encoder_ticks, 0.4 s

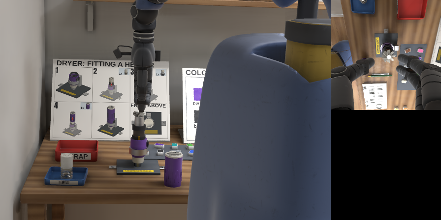R joints 145 0 -130 107 -38 40 -144, 658 125 214, 3 -1 -100, 94 -33 4, 53, tips 0 -38 176, 15 37 178, -15 37 178. Torso joints 529. Camera -844 617 584, 91 -34 -24, -34 -94 4
3694,2047,565,3266,1612,2506,406,53,0,-38,176,15,37,178,-15,37,178,529

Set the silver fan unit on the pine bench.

3691,2039,561,3253,1610,2503,401,53,0,-39,177,15,36,178,-15,37,178,529
